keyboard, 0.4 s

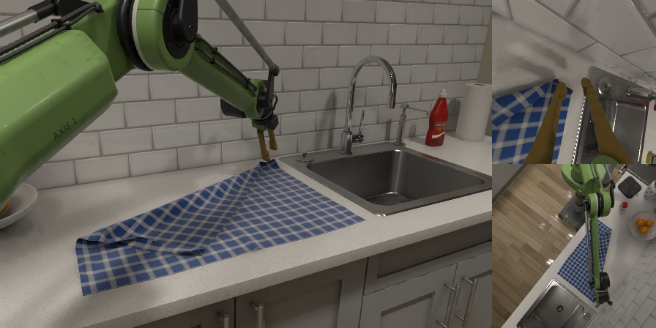R 83 382 1229, 19 82 54, 50 -56 66, 32. Camera 1352, 0 33 94, 100 -1 0

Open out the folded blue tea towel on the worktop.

> a16 r19 s60 k13 q4 j3
